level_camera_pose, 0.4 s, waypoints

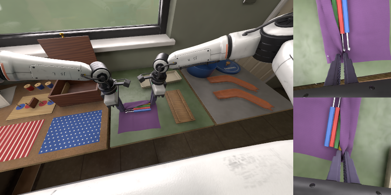R 35 478 341, -10 99 -2, -17 0 98, 8. L -141 478 292, 11 99 2, 17 0 -98, 9. Base. Head -10 52. Camera 496, 0 79 62, 100 0 0
R509620335490599498483500598008 L465620323511599502517500402009 B500500500 E500500

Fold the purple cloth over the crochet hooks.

R509620335490599498483500598003 L465620323511599502517500401004
